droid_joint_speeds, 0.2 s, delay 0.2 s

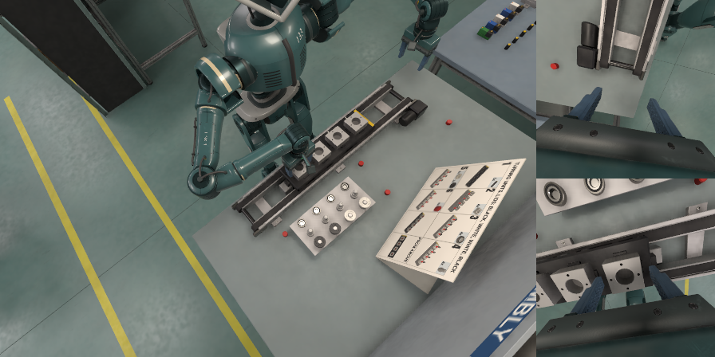R joints 79 46 -86 128 -99 91 81, 342 -145 1006, 0 0 -100, 0 -100 0, 80. L joints 113 96 -107 121 -89 96 -65, 320 430 1071, 0 0 -100, -100 0 0, 80. Torso joints 480. Base. Camera 682 -409 1943, -37 15 -92, 62 77 -13

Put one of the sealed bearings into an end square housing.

[0.01, 0.19, 0.06, -0.60, 0.02, -0.03, -0.79, 0.27, 0.00, 0.00, 0.00, 0.00, 0.00, 0.00, 0.00, 0.27, 0.000, 0.000, 0.000, 0.00]
